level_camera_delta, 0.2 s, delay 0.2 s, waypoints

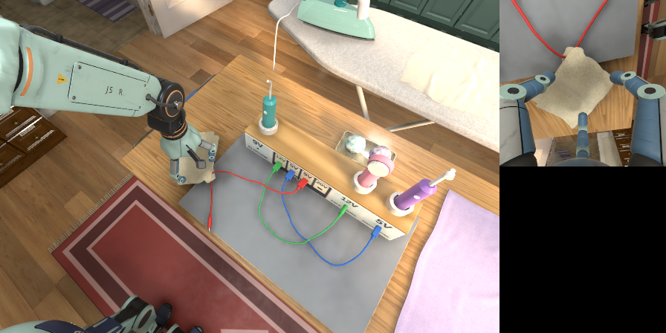R -178 591 317, 0 100 1, -99 0 -17, 92, tips 0 -54 147, 47 27 146, -47 27 147. Base. Camera 661, -3 89 45, 100 3 0

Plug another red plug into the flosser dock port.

R510498488500491500505t500498500i503501500m498502500 B500500500
